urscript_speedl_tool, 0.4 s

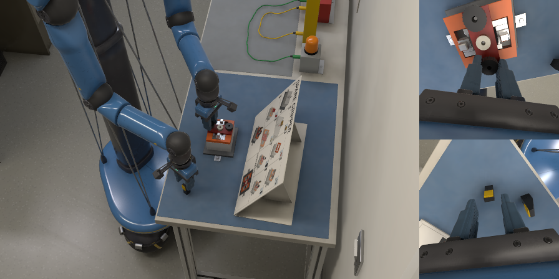R -175 1607 957, 0 100 0, -71 0 70, 38. L -89 1575 1172, 0 100 -1, -58 -1 -82, 26. Base. Camera 1682, -5 82 57, 100 6 0

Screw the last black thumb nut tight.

speedl(in_tool([0.000, 0.000, 0.000, 0.00, 0.00, 0.00]), a=5) # right
rq_move(151) # right
speedl(in_tool([-0.001, 0.001, -0.002, 0.01, 0.00, 0.87]), a=5) # left
rq_move(158) # left
set_base([0.000, 0.000, 0.000])
